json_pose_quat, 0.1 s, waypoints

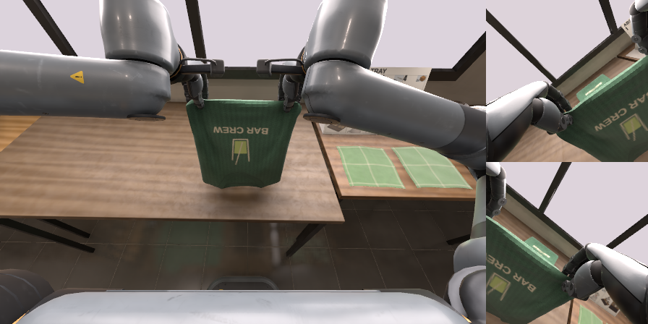R 498 -102 370, 14 0 -99, 99 -2 14, 3, tips 13 38 123, 24 57 124, 6 58 124, -13 55 122. L 503 105 369, 14 0 -99, -99 2 -14, 1, tips 17 -45 122, 25 -63 124, 6 -63 125, -14 -59 121. Base. Head 0 52. Camera 125 0 620, 62 0 -79, 0 -100 0
{"right": {"position": [0.498, -0.102, 0.370], "rotation": [0.049, 0.712, 0.699, 0.049], "gripper": 0.003, "thumb": [0.013, 0.038, 0.123], "index": [0.024, 0.057, 0.124], "middle": [0.006, 0.058, 0.124], "ring": [-0.013, 0.055, 0.122]}, "left": {"position": [0.503, 0.105, 0.369], "rotation": [0.050, -0.697, 0.714, -0.049], "gripper": 0.001, "thumb": [0.017, -0.045, 0.122], "index": [0.025, -0.063, 0.124], "middle": [0.006, -0.063, 0.125], "ring": [-0.014, -0.059, 0.121]}, "base": [0.000, 0.000, 0.000], "head": [0.001, 0.908]}

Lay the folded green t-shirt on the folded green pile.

{"right": {"position": [0.517, -0.102, 0.346], "rotation": [0.048, 0.705, 0.706, 0.050], "gripper": 0.000, "thumb": [0.020, 0.065, 0.111], "index": [0.024, 0.041, 0.118], "middle": [0.006, 0.050, 0.121], "ring": [-0.013, 0.052, 0.121]}, "left": {"position": [0.522, 0.104, 0.350], "rotation": [0.051, -0.706, 0.704, -0.049], "gripper": 0.000, "thumb": [0.021, -0.068, 0.110], "index": [0.024, -0.050, 0.119], "middle": [0.006, -0.054, 0.122]}, "base": [0.000, 0.000, -0.001], "head": [-0.007, 0.909]}
